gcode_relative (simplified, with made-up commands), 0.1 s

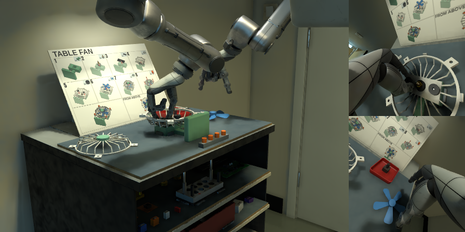R 663 -261 112, 0 0 -100, 99 13 0, 73, tips 9 -10 133, 16 112 134, 7 47 80, -11 44 71. L 624 6 62, 0 0 -100, -62 -78 0, 7, tips 16 -33 134, 17 -66 135, 7 -47 80, -11 -43 70. Camera -245 675 346, 75 -62 -25, -64 -77 -2

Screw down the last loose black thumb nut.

T1 G91 G1 X0.0 Y0.0 Z0.0 A0.0 B0.0 C0.0 S73.7
T2 G91 G1 X-0.2 Y-0.6 Z0.2 A-0.2 B0.0 C-12.7 S0.0
T2 M100 (thumb) 0.1 -1.5 -1.1
T2 M100 (index) 0.1 1.2 -0.8
T2 M100 (ring) 0.0 0.0 -1.6
